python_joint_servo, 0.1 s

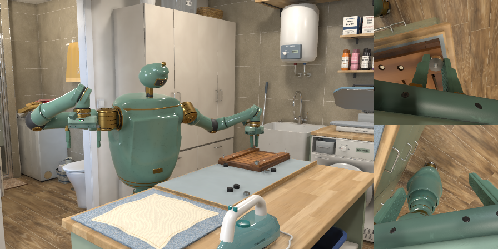R joints 99 102 -59 133 -127 147 -173, 267 -420 212, 0 0 -100, -50 -87 0, 110. L joints 145 124 -108 95 127 -147 -162, 202 672 64, 0 0 -100, 22 98 0, 22. Torso joints 288. Base. Camera 1646 -877 497, -81 58 -14, 58 81 0
right.servo_j([1.735, 1.779, -1.029, 2.328, -2.210, 2.559, -3.022])
right.gripper.move(0.110)
left.servo_j([2.525, 2.163, -1.882, 1.663, 2.210, -2.570, -2.832])
left.gripper.move(0.022)
torso.move(0.288)
base.move(0.000, 0.000, 0.000)

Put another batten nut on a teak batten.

left.servo_j([2.527, 2.163, -1.885, 1.661, 2.208, -2.570, -2.832])
left.gripper.move(0.037)
